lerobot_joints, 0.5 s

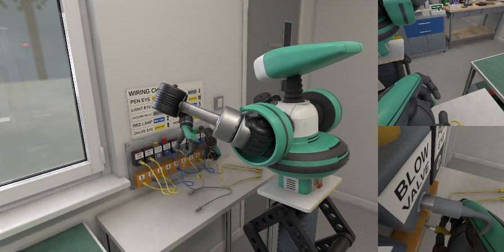R joints 95 17 -120 77 -110 75 -7, 582 -113 82, 41 22 -88, -7 -96 -27, 2, tips 17 34 106, 20 57 108, 7 45 62, -10 43 56, -22 42 51. L joints 123 35 -125 100 -57 112 66, 373 251 279, 7 53 -84, 100 1 9, 13, tips 18 -27 106, 17 -67 107, 7 -43 74, -10 -40 66, -21 -39 59. Torso joints 313. Base. Camera -371 810 666, 74 -61 -27, -65 -76 -5
{"right_j1.pos": 95.1, "right_j2.pos": 16.9, "right_j3.pos": -120.3, "right_j4.pos": 77.2, "right_j5.pos": -109.5, "right_j6.pos": 75.4, "right_j7.pos": -7.1, "right_grip.pos": 2, "right_thumb_x.pos": 17.5, "right_thumb_y.pos": 34.3, "right_thumb_z.pos": 105.8, "right_index_x.pos": 20.0, "right_index_y.pos": 57.2, "right_index_z.pos": 108.0, "right_middle_x.pos": 6.5, "right_middle_y.pos": 45.3, "right_middle_z.pos": 62.4, "right_ring_x.pos": -10.4, "right_ring_y.pos": 43.2, "right_ring_z.pos": 55.8, "right_little_x.pos": -22.2, "right_little_y.pos": 41.6, "right_little_z.pos": 50.7, "left_j1.pos": 122.9, "left_j2.pos": 35.2, "left_j3.pos": -125.3, "left_j4.pos": 99.8, "left_j5.pos": -56.7, "left_j6.pos": 112.3, "left_j7.pos": 66.4, "left_grip.pos": 13, "left_thumb_x.pos": 17.5, "left_thumb_y.pos": -27.1, "left_thumb_z.pos": 106.1, "left_index_x.pos": 17.3, "left_index_y.pos": -66.5, "left_index_z.pos": 107.2, "left_middle_x.pos": 6.6, "left_middle_y.pos": -43.4, "left_middle_z.pos": 73.7, "left_ring_x.pos": -9.6, "left_ring_y.pos": -40.2, "left_ring_z.pos": 65.8, "left_little_x.pos": -21.0, "left_little_y.pos": -38.8, "left_little_z.pos": 59.4, "t1.pos": 313.4, "forward.pos": 0.0, "left.pos": 0.0, "turn_left.pos": 0.0}

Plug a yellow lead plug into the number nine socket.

{"right_j1.pos": 94.9, "right_j2.pos": 16.5, "right_j3.pos": -120.0, "right_j4.pos": 75.8, "right_j5.pos": -108.9, "right_j6.pos": 75.4, "right_j7.pos": -8.3, "right_grip.pos": 0, "right_thumb_x.pos": 18.5, "right_thumb_y.pos": 43.3, "right_thumb_z.pos": 101.7, "right_index_x.pos": 20.3, "right_index_y.pos": 47.9, "right_index_z.pos": 102.9, "right_middle_x.pos": 6.5, "right_middle_y.pos": 45.3, "right_middle_z.pos": 62.7, "right_ring_x.pos": -10.7, "right_ring_y.pos": 43.0, "right_ring_z.pos": 55.9, "right_little_x.pos": -21.9, "right_little_y.pos": 41.6, "right_little_z.pos": 50.6, "left_j1.pos": 122.8, "left_j2.pos": 35.1, "left_j3.pos": -125.3, "left_j4.pos": 99.7, "left_j5.pos": -56.7, "left_j6.pos": 112.3, "left_j7.pos": 66.3, "left_grip.pos": 13, "left_thumb_x.pos": 17.5, "left_thumb_y.pos": -26.9, "left_thumb_z.pos": 106.1, "left_index_x.pos": 17.2, "left_index_y.pos": -66.2, "left_index_z.pos": 107.9, "left_middle_x.pos": 6.6, "left_middle_y.pos": -43.9, "left_middle_z.pos": 73.2, "left_ring_x.pos": -9.6, "left_ring_y.pos": -40.2, "left_ring_z.pos": 65.9, "left_little_x.pos": -21.5, "left_little_y.pos": -39.5, "left_little_z.pos": 58.6, "t1.pos": 313.4, "forward.pos": 0.0, "left.pos": 0.0, "turn_left.pos": 0.0}
